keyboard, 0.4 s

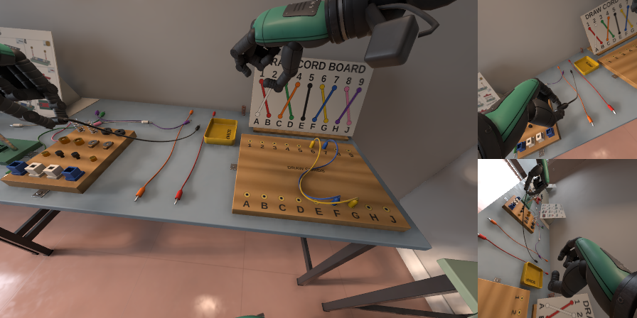R 38 99 319, -19 86 46, -91 -33 25, 13, tips 17 27 107, 17 67 108, 7 43 74, -10 40 66, -22 40 59. L -292 143 230, 24 97 7, -11 10 -99, 0, tips 15 -37 124, 16 -59 125, 6 -45 63, -10 -42 56, -22 -42 51. Base. Camera 1163, 4 69 73, 100 -6 0

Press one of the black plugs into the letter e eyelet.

R> a46 r34 s25 i8 q5 l2 L> a28 r45 w5 i7 e20 l19 x1
